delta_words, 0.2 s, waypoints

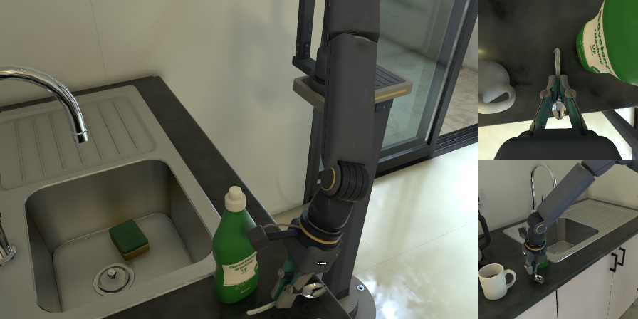R 67 585 427, -32 94 -11, -33 0 94, 5. Camera 1473, 0 59 80, 100 1 0

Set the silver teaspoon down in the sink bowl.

R left 3 up 37 near 15 tipnear 1 close 5
